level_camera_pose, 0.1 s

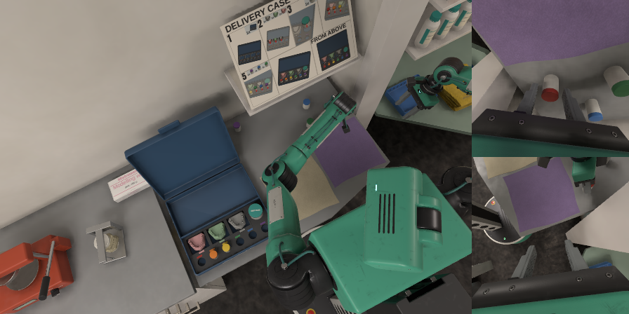R 464 1175 634, -41 91 -12, -27 0 96, 52. L 244 1323 724, 0 93 37, -100 0 -1, 44. Base. Camera 1365, -13 92 37, 99 14 0
R616794408459591488473500596052 L561831431500593537400500499044 B500500500

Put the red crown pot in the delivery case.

R616794409 L561831431500593537400500499042
